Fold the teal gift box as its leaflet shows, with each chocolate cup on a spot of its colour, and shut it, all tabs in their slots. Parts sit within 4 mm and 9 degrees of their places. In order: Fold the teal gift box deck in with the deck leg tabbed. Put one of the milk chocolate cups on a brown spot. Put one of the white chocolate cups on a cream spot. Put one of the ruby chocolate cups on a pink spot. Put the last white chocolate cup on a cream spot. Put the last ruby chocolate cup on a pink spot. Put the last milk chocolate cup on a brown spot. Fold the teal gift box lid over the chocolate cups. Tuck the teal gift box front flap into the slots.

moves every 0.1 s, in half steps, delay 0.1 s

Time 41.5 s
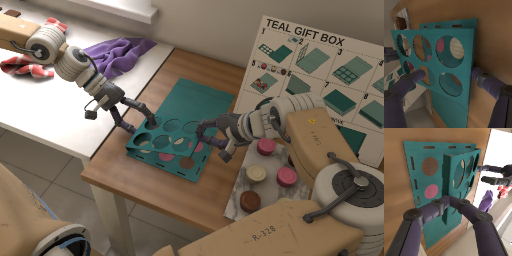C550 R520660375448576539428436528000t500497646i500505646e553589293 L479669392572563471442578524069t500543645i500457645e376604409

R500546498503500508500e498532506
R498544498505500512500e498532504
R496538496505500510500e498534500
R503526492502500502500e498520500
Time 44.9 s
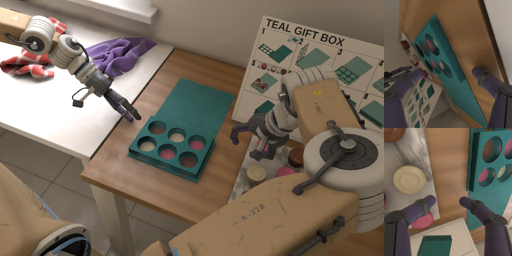C550 R551660371482594528413471541039t500471646i500528647e549578299 L470668402571560462475571566080t500547647i500451647e372599410

R608500507505480464500t500492500i500509500 L481504539540546479500t500516498
R606500506505480466500t500491500i500509500 L481504539542548479500t500519498i500495500
R600500506505480468500e481524533 L481504537542548479500t500517498
R584500507504482472500e483532533 L483502533540546479500
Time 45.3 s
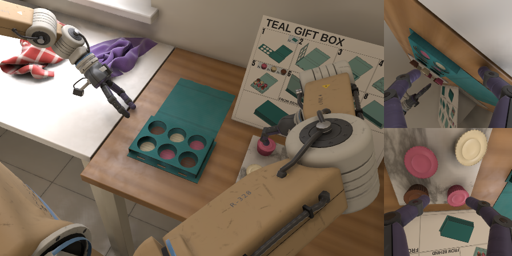C550 R573661372499595530404491527060t500461646i500538647e546579304 L467669410566561457511550586098t500561646i500447647e376597410

R564502503502486476500i500502500e482528529 L483502533538546479500t500507498
R542500501501492484500e488518523 L486498525532538482500t500497500
R518498499503496490500e495512510 L491496511t500489502
Lt500489502
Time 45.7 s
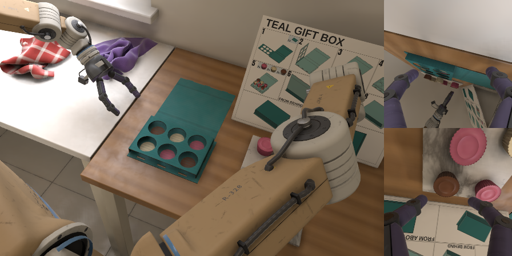C550 R583661374508595531402501520063t500460646i500539647e544583307 L464670415562563453537529588101t500563645i500445647e381596409

L498496496500500500500t500492501
hold
R496498496
R496500496
R496508494
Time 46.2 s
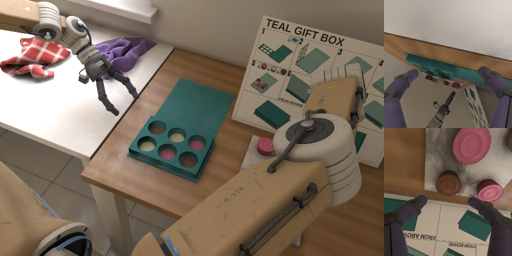C550 R583661373509595532402502520063t500460646i500539647e545583306 L464670415562563453537529588093t500555646i500445647e381596409

R494518494
R494524494498500502500
R494526496
R494524498500500500500
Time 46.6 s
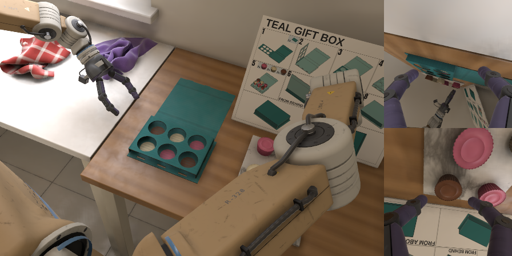C550 R583665373508595531402501520063t500460646i500539647e544586308 L464669415562563453537529588093t500555646i500445647e381596409

R496522496i500499500
R496516494t500508499i500489499
R496508496t500505500i500495500
R496502496t500505500i500495500
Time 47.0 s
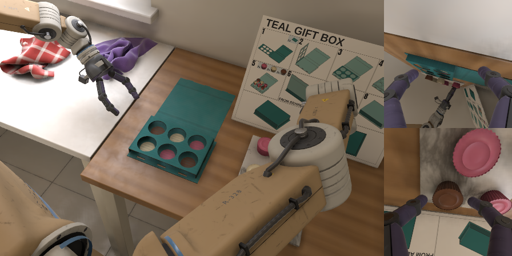C550 R583670373508595531402501520054t500464646i500534646e544588308 L464670415562563453537529588093t500555646i500445647e381596409

Rt500504500i500497500
Rt500508499i500488498
R496492496t500503500i500498500
R496474496t500508499i500489498
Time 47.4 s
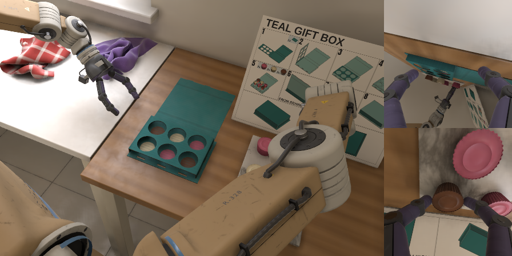C550 R583671373508595531402502520045t500468646i500530646e544588308 L464670415562563453537529588093t500555646i500445647e381596409

R492456497t500514497i500480495
R472448504500496500500
R443452509500492500500t500512497i500483496
R415466515500488500500t500509498i500488497
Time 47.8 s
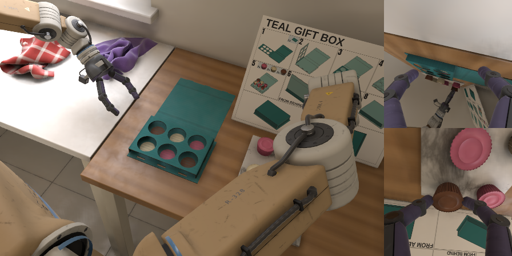C550 R580663374508595531402502519043t500469646i500529646e545582305 L464669415562563453537529588093t500555646i500445647e381596409

R396480518500486500500t500506498i500491498
R384492521500482500500t500505499i500493499
R384498525500480502500t500504499i500495499
R388502525498478502500i500494499e476492530
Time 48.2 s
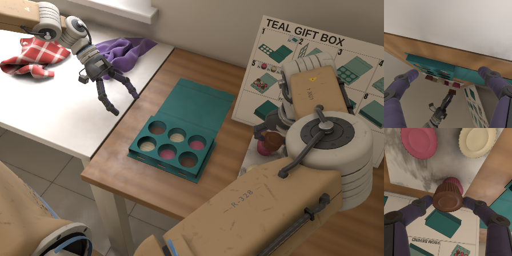C550 R559659379505595532400503508044t500469646i500530647e545578305 L464670415562563453537529588093t500555646i500445647e381596409

R390504525500478502500
R392504525500478500500t500505499i500492498
R390506525500476502500t500506499
R385506527500476502500
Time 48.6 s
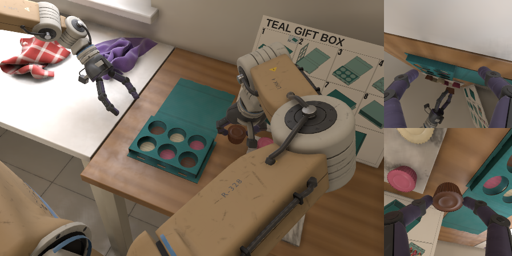C550 R536661385500595532400502492044t500469646i500530646e539577311 L464670415562563453537529588093t500555646i500445647e381596409

R385506527500478502500
R385504527500478500500 L498496498
R386504525500478500500
R388502523502476500500e440504543
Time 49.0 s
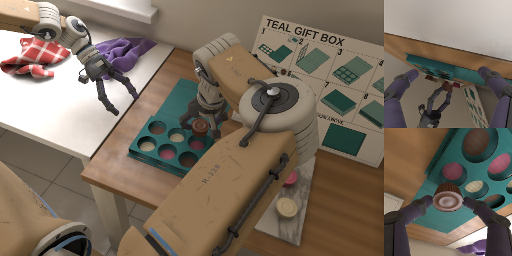C550 R512663391494595531403502476044t500469646i500530646e529579321 L464670415562563453537529588093t500555646i500445647e381596409

R398500520502478500500e439502539
R414500517502482500500e443504534
R437502513500488502500
R465500505500492502500
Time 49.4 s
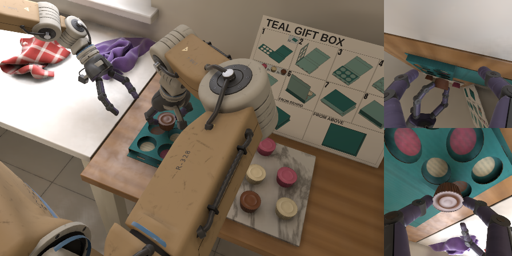C550 R492664396490595530407502463044t500469646i500530646e518579327 L464669415562563453537529588093t500555646i500445647e381595409

R488498501
hold
R500498496
hold
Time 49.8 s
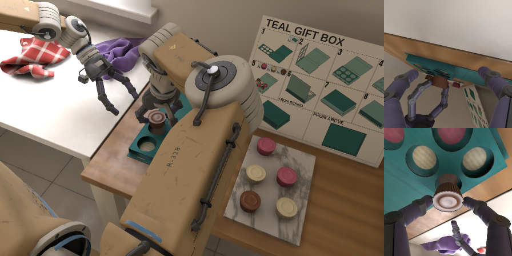C550 R489664397489595530408501460044t500469646i500530646e517579328 L464670415562563453537529588093t500555646i500445647e381596409

R500510494
R500522494
R500528494
R498526496
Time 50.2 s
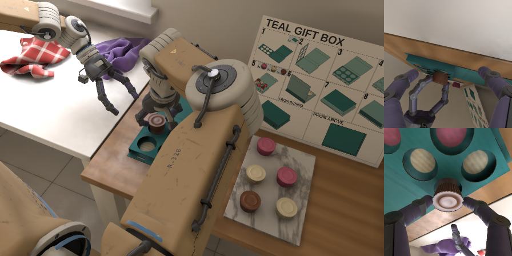C550 R489668396489595530408501460044t500469646i500530646e518582328 L464670415562563453537529588093t500555646i500445647e381596409

R498520496
R498512496t500504499i500494499
Rt500501500i500498500
R500498496t500499500i500501500
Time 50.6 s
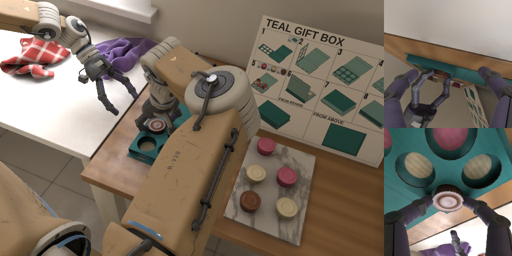C550 R489671396489595530408502460045t500468646i500530646e517584329 L464669415562563453537529588093t500555646i500445647e381595409

R502494496t500497500i500504500
R502486496t500495500i500506500
R500470494t500491500i500510500
R505458488t500494500i500507500
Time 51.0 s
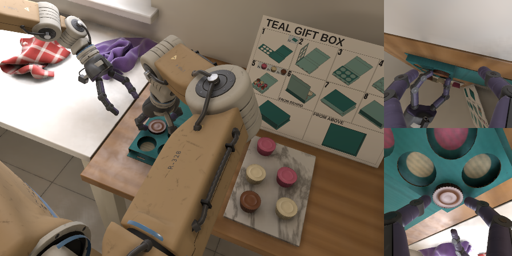C550 R489668396489595530408501460056t500463646i500536646e518582328 L464670415562563453537529588093t500555646i500445647e381596409

R530462470
R560472449
R582484434500500500500
R588490431e575482438
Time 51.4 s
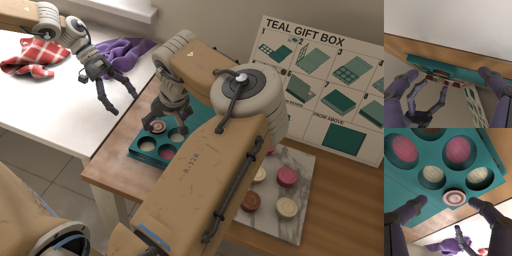C550 R500663387489595531408502461063t500460646i500540646e530578320 L464669415562563453537529588093t500555646i500445647e381596409

R588496431
R590498431
R592498431
R590496431
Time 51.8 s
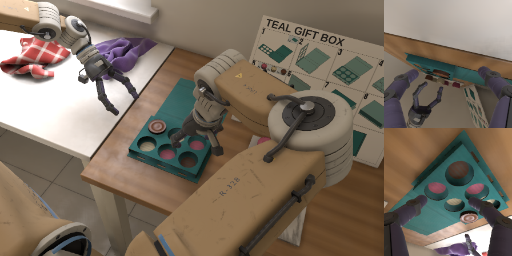C550 R518663374489595531408502461063t500460646i500540646e544576305 L464669415562563453537529588093t500555646i500445647e381596409

R592496429
R592496429
R590496431e534498424
R590496429e528500426
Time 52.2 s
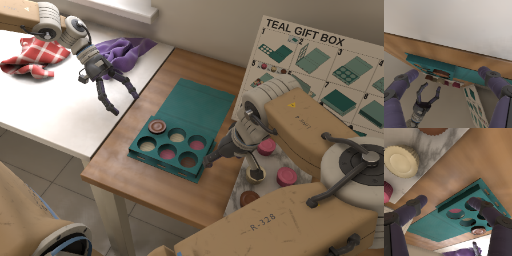C550 R537662359489595531408502460063t500460646i500540646e554576288 L464669415562563453537529588093t500555646i500445647e381596409

R588498429e522502432
R588498429
R586494431
R582494434
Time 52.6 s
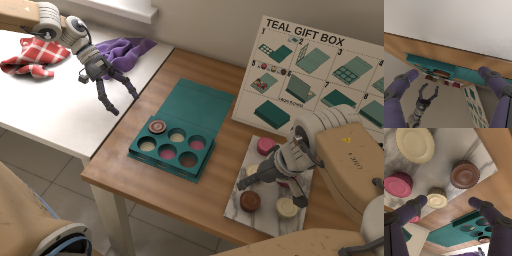C550 R556662345489595531408502460063t500460646i500540646e558577272 L464669415562563453537529588093t500555646i500445647e381596409

R571494441
R556494454
R528494474
R509494491
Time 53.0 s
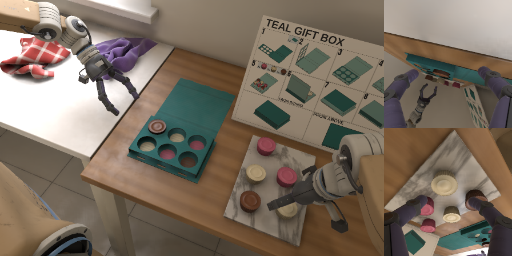C550 R568662336488595530408501460063t500460646i500540646e559578265 L464669415562563453537529588093t500555646i500445647e381596409

R498496500
hold
hold
hold
hold
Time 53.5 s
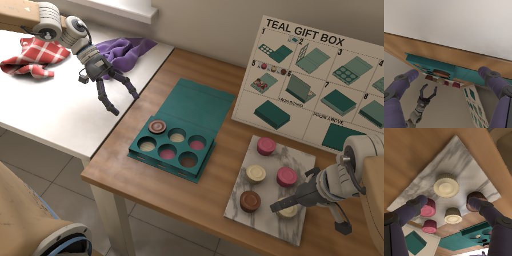C550 R568661336489595530408502460063t500460646i500540646e559578265 L464669415562563453537529588093t500555646i500445647e381596409

R496496502
hold
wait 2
R498506500
R500518502
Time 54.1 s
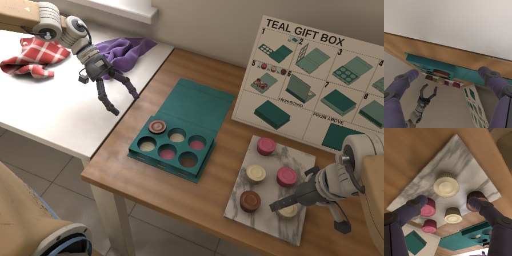C550 R568662336489595530408502460063t500460646i500540646e559578265 L464669415562563453537529588093t500555646i500445647e381596409

R500524504
R498524504
R496522502
R496520500i500499500
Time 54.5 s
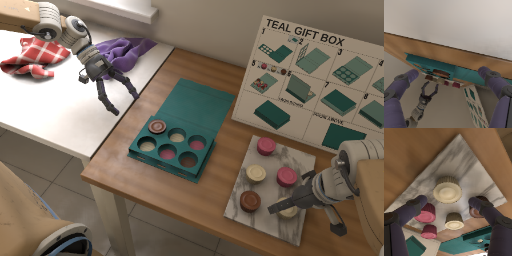C550 R568668337489595530408502460063t500460646i500540646e559581267 L464669415562563453537529588093t500555646i500445647e381596409

R498514498t500508499i500489499
R498508498t500505500i500495500
R498504498t500505500i500495500
Rt500504501i500496501
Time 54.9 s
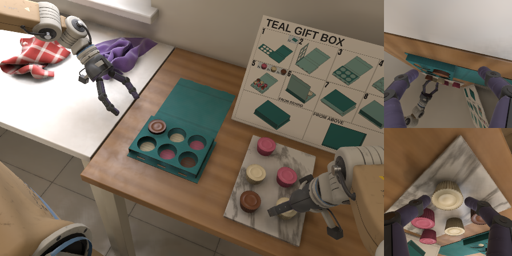C550 R568670337489595530408502460052t500465646i500534646e559582267 L464669415562563453537529588093t500555646i500445647e381596409

Rt500504500i500493500
R498492500t500514497i500479495
R498474498t500517496i500476493
R494454502t500513497i500482495
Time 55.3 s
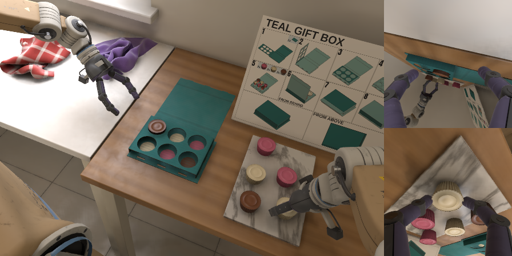C550 R568669337489595530408502460043t500469646i500529646e559581267 L464669415562563453537529588093t500555646i500445647e381596409

R477446516t500511498i500485497
R455452533t500508499i500489498
R432466553t500506499i500492499
R414482567t500504499i500493499
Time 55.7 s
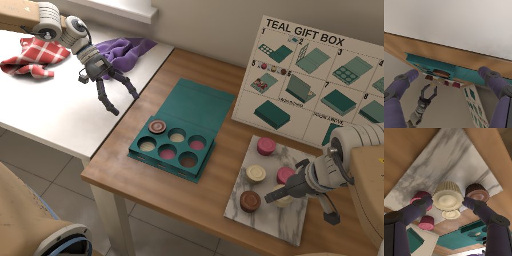C550 R560660343489595530408502461044t500469646i500530647e558577271 L464669415562563453537529588093t500555646i500445647e381596409

R406494575t500503499i500495499
R406500575i500496499
R408504573t500502499i500497499
R410506571t500503499i500495499
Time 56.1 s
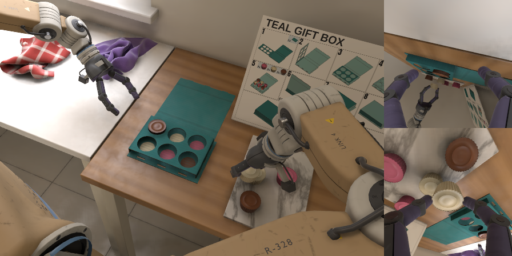C550 R542660359489595530408502461045t500468646i500531647e554577286 L464669415562563453537529588093t500555646i500445647e381596409

R410508571t500506499i500492498
R408506571t500509498i500487497e453502589
R408504571t500510498i500485496
R408504571i500486497
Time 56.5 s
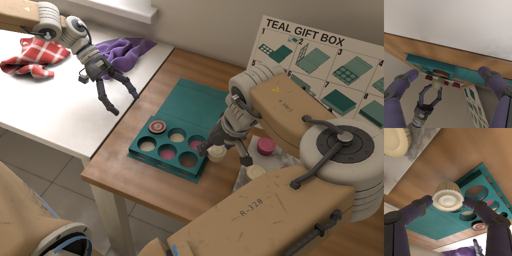C550 R523662374489595530408502460044t500469646i500530646e545577304 L464669415562563453537529588093t500555646i500445647e381596409

R412504571t500508499i500488498
R418502566t500507499i500489498
R431500555t500506499i500490498
R447498540t500505499i500492498
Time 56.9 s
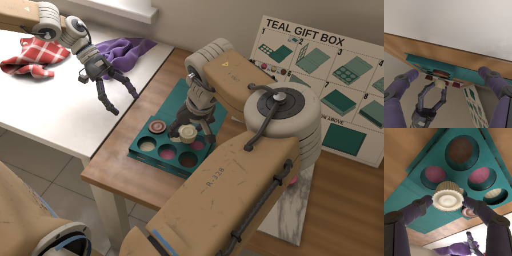C550 R506664388489595529408501460044t500469646i500530646e532580319 L464670415562563453537529588093t500555646i500445647e381595409

R470498520t500504499i500494499
R490498505t500503499i500495499
hold
R502496496502500500500t500505499i500494499
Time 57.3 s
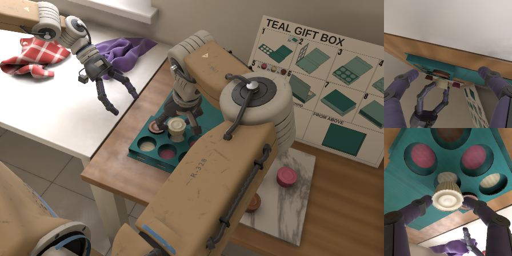C550 R503664391489595530408502460045t500468646i500530647e528580322 L464669415562563453537529588093t500555646i500445647e381595409

Rt500507499i500491498
Rt500508499i500490498
hold
Rt500506499i500491498
R502498496t500504499i500493498
R502498494t500503499i500495499
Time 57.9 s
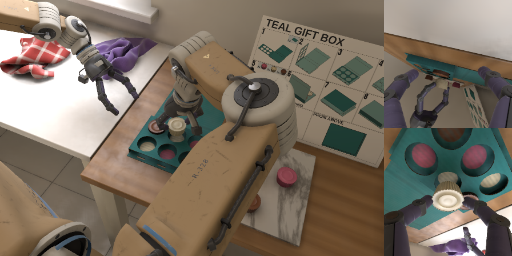C550 R503664391489595530408502460044t500469646i500530646e529580321 L464670415562563453537529588093t500555646i500445647e381596409

Rt500502499i500496499
R500498496t500504499i500494499
Rt500507499i500490498
Rt500510498i500487497
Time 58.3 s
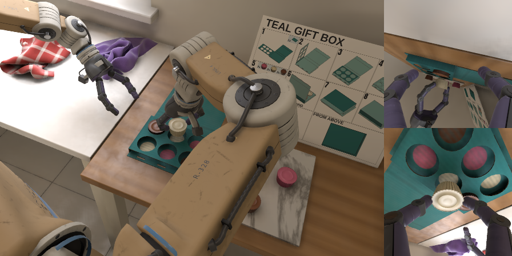C550 R503664391489595530408502460044t500469646i500530646e529580321 L464669415562563453537529588093t500555646i500445647e381596409

R500502496
R500514496t500508499i500488498
R500524496t500506499i500490498
R500528496t500505499i500492498
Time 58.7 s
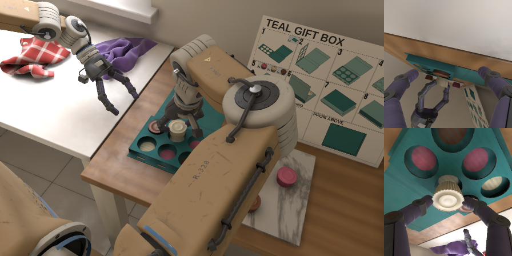C550 R503667391489595530408502460044t500469646i500530646e529582321 L464669415562563453537529588093t500555646i500445647e381596409

R500524496t500504499i500494499
R500518496t500503499i500495499
R500510496t500502500i500497500
R500502496t500501500i500499500
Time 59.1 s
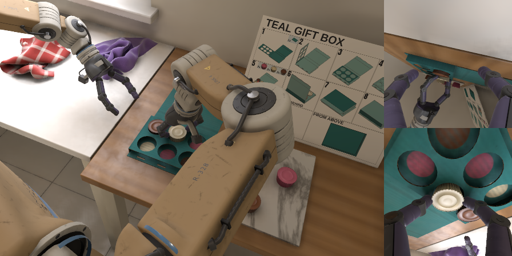C550 R503671391489595530408502460045t500468646i500530646e529585322 L464669415562563453537529588093t500555646i500445647e381596409

R500496496t500498500i500502500
R500492496t500496500i500505500
R500480494t500491500i500510500
R500462494e498472498
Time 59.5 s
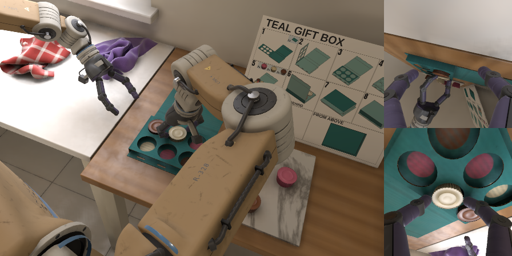C550 R503670391489595530408502460054t500463646i500535646e530584321 L464670415562563453537529588093t500555646i500445647e381596409

R519456487t500496500
R554466472i500502500
R586482459
R598490452
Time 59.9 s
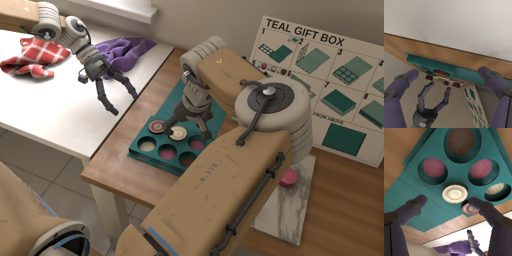C550 R513663386489595531408502461064t500459646i500540646e536579315 L464670415562563453537529588093t500555646i500445647e381595409

R602492450
R604492448
R604492448
R604490448
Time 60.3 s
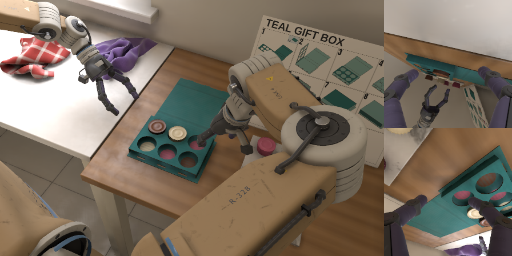C550 R535662376489594531408502460064t500459646i500540646e547578302 L464669415562563453537529588093t500555646i500445647e381595409

R604492448
R607494446e519494461
R602496450
R600494452
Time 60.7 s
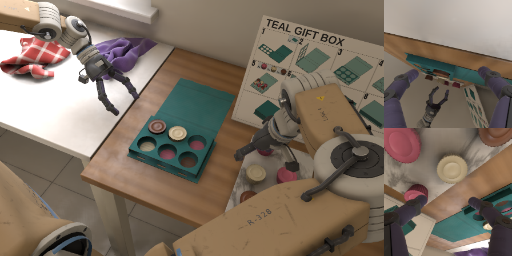C550 R557661366488594531408502460064t500459646i500540646e552577293 L464670415562563453537529588093t500555646i500445647e381596409

R592496455
R573498462
R548498474
R521498486
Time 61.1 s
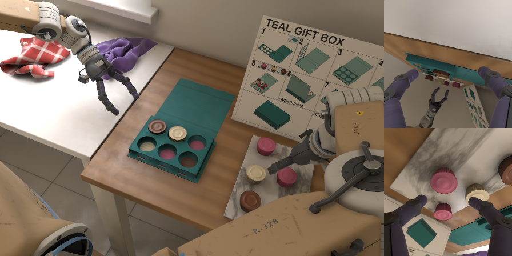C550 R572661358488594531408501460064t500459646i500540646e553578289 L464669415562563453537529588093t500555646i500445647e381596409

hold
hold
hold
hold
hold
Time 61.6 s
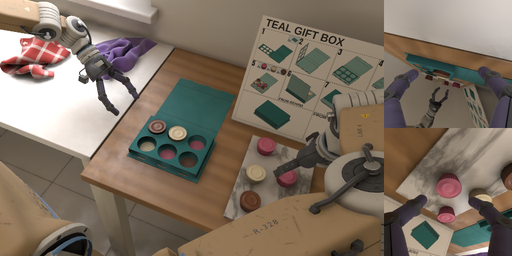C550 R573661358489595530408502460064t500459646i500540646e554578289 L464669415562563453537529588093t500555646i500445647e381596409

R494496500
R494496502
hold
hold
hold
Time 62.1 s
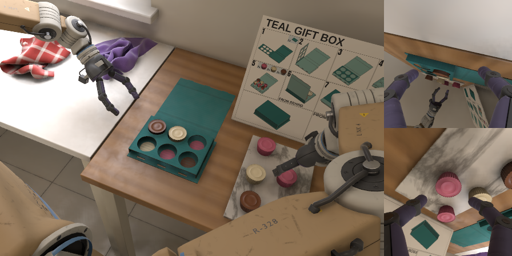C550 R573661358489595530408502460064t500459646i500540646e553578290 L464669415562563453537529588093t500555646i500445647e381596409

R496506498
R494516498
R494524498
R496524498
R496522498
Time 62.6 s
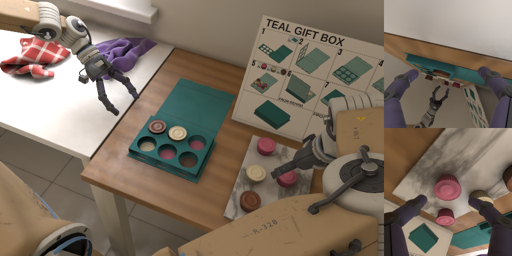C550 R572665358489595530408502460064t500459646i500540646e554581290 L464669415562563453537529588093t500555646i500445647e381596409

R496520498
R498514500t500508499i500489499
R498508498t500505500i500495500
R496502498t500505500i500495500
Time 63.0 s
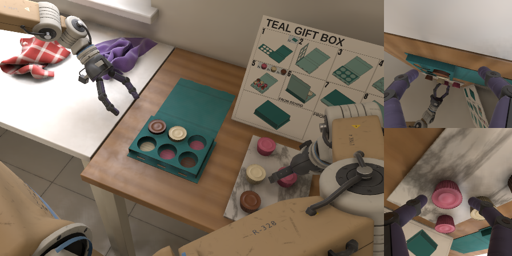C550 R572670358489595530408502460055t500463646i500535646e554583291 L464669415562563453537529588093t500555646i500445647e381596409

Rt500505500i500496500
Rt500506499i500491499
R498494498t500515496i500477494
R496478500t500519495i500472492
